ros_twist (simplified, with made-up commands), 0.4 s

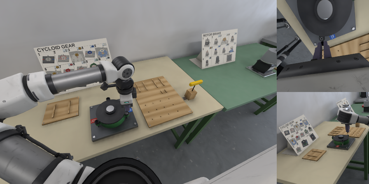R 569 -87 96, 0 0 -100, 98 -19 0, 8. Base. Camera 246 -27 535, 66 -24 -72, -34 -94 0

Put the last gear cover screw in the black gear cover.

twist: {linear: {x: -0.003, y: 0.013, z: -0.004}, angular: {x: 0.00, y: 0.02, z: 0.12}}
gripper: {position: 0.000}
cmd_vel: {linear: {x: 0.000, y: 0.000}, angular: {z: 0.000}}
